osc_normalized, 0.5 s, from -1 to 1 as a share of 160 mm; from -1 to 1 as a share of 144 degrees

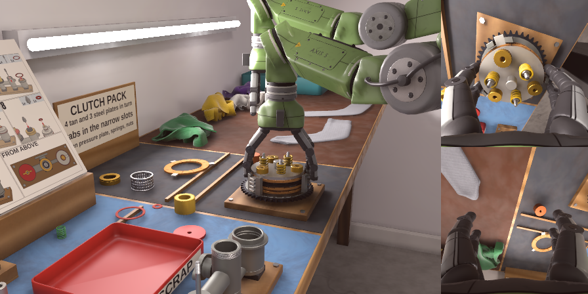R 455 -338 141, 1 0 -100, -12 99 0, 126, tips 18 -74 147, 18 74 147, -18 74 147, -18 -74 147. L 366 -58 66, 0 0 -100, -100 -10 0, 106, tips 18 57 148, 18 -64 148, -18 -65 147, -18 69 148. Base. Camera 247 833 391, 25 -92 -29, -96 -26 -1

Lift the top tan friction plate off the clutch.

[0.000, 0.000, 0.000, 0.000, 0.000, 0.000, -1.00, 0.000, 0.000, 0.000, 0.000, 0.000, 0.000, 0.000, 0.000, 0.000, 0.000, 0.000, 0.000, 0.002, 0.001, 0.082, 0.000, 0.000, 0.000, -0.38, 0.001, -0.063, -0.003, 0.000, 0.099, -0.002, 0.000, 0.097, -0.006, 0.000, -0.106, 0.002, 0.000, 0.000, 0.000]
